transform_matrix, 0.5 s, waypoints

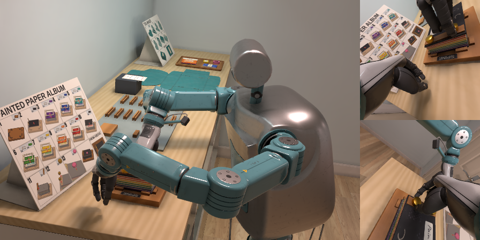R 493 115 88, 0 0 -100, 56 83 0, 6, tips 7 32 125, 23 62 125, 7 45 70. L 614 197 48, 0 0 -100, -36 93 -1, 10, tips 15 -34 125, 21 -59 125, 4 -59 125. Base. Camera 641 1315 717, -18 -92 -35, -98 16 9
right matrix: -0.827 0.563 -0.003 0.493 0.563 0.827 -0.003 0.115 0.001 -0.004 -1.000 0.088; gripper: 0.006; thumb: 0.007 0.032 0.125; index: 0.023 0.062 0.125; middle: 0.007 0.045 0.070
left matrix: -0.933 -0.359 0.003 0.614 -0.359 0.933 -0.004 0.197 -0.001 -0.005 -1.000 0.048; gripper: 0.010; thumb: 0.015 -0.034 0.125; index: 0.021 -0.059 0.125; middle: 0.004 -0.059 0.125
base: 0.000 0.000 0.000

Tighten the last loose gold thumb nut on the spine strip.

right matrix: -0.826 0.563 -0.003 0.492 0.563 0.826 -0.004 0.114 0.000 -0.005 -1.000 0.088; gripper: 0.007; thumb: 0.015 0.029 0.125; index: 0.015 0.065 0.125
left thumb: 0.015 -0.033 0.124; index: 0.021 -0.060 0.125; middle: 0.005 -0.060 0.125
